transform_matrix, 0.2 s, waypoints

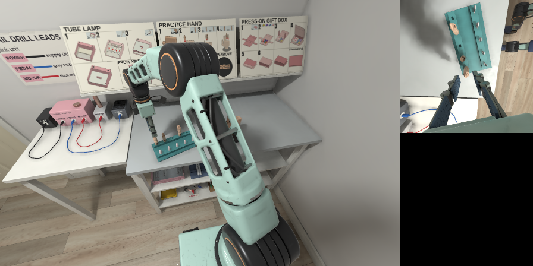R 566 261 128, 0 0 -100, -95 -32 0, 38. Camera -1 121 663, 68 -12 -72, -18 -98 0
matrix: 0.322 -0.947 -0.001 0.566 -0.947 -0.322 0.001 0.261 -0.002 0.000 -1.000 0.128; gripper: 0.038

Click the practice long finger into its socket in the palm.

matrix: 0.322 -0.947 -0.001 0.566 -0.947 -0.322 0.001 0.261 -0.001 0.001 -1.000 0.105
